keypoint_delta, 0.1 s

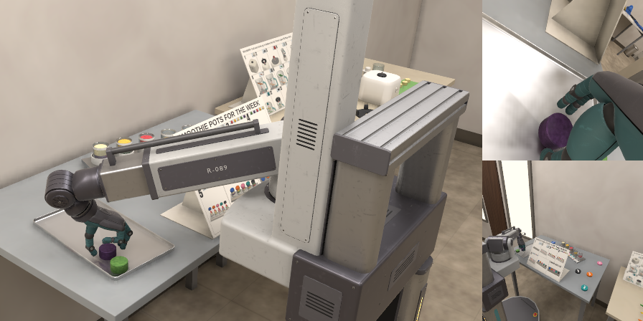R -279 886 1287, 0 100 0, 83 0 55, 58, tips 15 11 122, 23 84 123, 7 84 122, -9 31 79, -18 32 70. Base. Camera 914, 3 44 90, 100 -6 0

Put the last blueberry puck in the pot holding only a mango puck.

R500500500506500504494500496t500505500i500496500m500495500r500500500l500500500 B500500500
